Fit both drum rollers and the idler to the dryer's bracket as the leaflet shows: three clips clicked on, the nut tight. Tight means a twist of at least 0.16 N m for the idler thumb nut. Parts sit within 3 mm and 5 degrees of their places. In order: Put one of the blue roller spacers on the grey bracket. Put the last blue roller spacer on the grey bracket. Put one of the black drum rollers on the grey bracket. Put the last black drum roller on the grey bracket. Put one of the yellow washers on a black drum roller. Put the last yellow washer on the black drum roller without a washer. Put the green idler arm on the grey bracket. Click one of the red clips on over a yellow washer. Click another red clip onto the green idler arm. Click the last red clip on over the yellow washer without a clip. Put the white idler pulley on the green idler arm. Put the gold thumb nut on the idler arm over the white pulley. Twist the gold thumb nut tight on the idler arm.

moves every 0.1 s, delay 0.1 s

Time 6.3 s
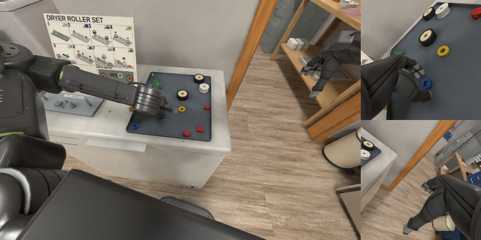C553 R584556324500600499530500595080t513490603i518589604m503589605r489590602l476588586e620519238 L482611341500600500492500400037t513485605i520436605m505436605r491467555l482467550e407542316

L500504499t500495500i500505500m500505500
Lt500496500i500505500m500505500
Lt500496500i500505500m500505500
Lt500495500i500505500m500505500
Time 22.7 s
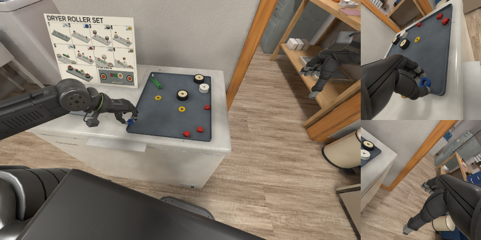C553 R584556324500600499530500595080t513490603i518589604m503589605r489590602l476588586e620519238 L449605330500600499417499444017t512476605i520447606m505448605r492466552l483467546e376557267

L436473531500496500500t501484496i499510497m500507497r500500498e499508487
L430477533500497500500t501483495m500507497r500499498l500499498e500506494
L428481535500496500500r500499498e500502500
L427486536500496500500e501498509
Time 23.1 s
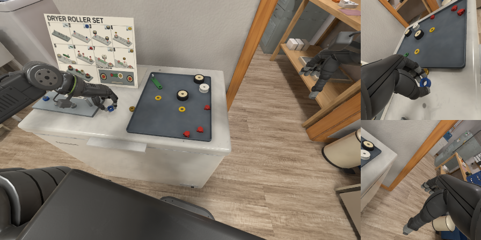C553 R584556324500600500530500595080t513490603i518589604m503589605r489590602l476588586e620519238 L429596340500600499420500440016t512476605i521448606m505449605r492466549l482466544e375559262

L430491536501496501500r500499498l500499499
L437498533501496501500
L448504527
L461509519500497501500
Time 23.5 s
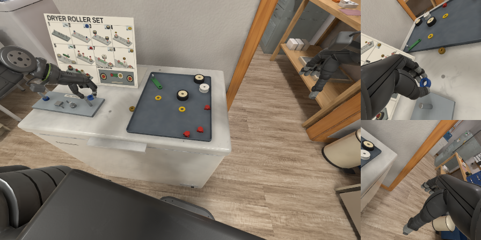C553 R584556324500600500530500595080t513490603i518589604m503589605r489590602l476588586e620519238 L407594351501600499422500437016t512476605i521448606m505449605r492465547l482465543e376558266

L475510512
hold
L495503502
L498501500501499501500t502488497i498507498m500505499r500499500
